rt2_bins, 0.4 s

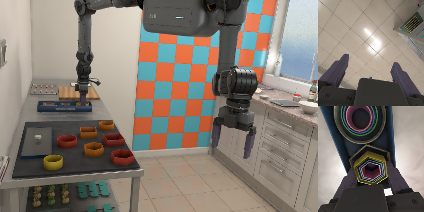R -19 -649 42, 0 -1 -100, -56 -83 0, 63. L 274 421 190, 0 0 -100, 0 -100 0, 94. Base. Camera 1080 726 524, -78 -57 -26, -61 79 9

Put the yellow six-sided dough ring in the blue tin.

0 128 128 126 128 128 128 86 128 128 128 128 128 128 0 128 128 128
